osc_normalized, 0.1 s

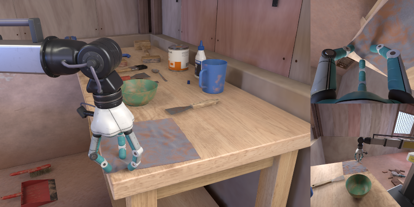R 659 -374 19, 7 -2 -100, 98 17 7, 44, tips 0 -30 147, 25 15 147, -26 15 147. Camera 575 -876 378, 30 87 -39, 94 -34 -3

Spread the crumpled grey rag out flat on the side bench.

[0.000, -0.001, 0.018, -0.025, -0.107, 0.001, 0.38, 0.000, 0.000, 0.000, 0.000, 0.000, 0.000, 0.000, 0.000, 0.000]
